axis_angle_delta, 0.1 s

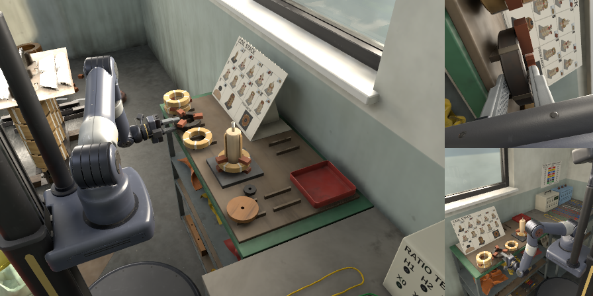R 388 421 40, 100 0 -1, 1 1 100, 29. Base. Camera 119 -799 881, 28 73 -62, 92 -39 -4

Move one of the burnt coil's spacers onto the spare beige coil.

position: -0.8 0.0 -0.1; rotation: -0.72 0.53 -0.45 0.1; gripper: 3.9
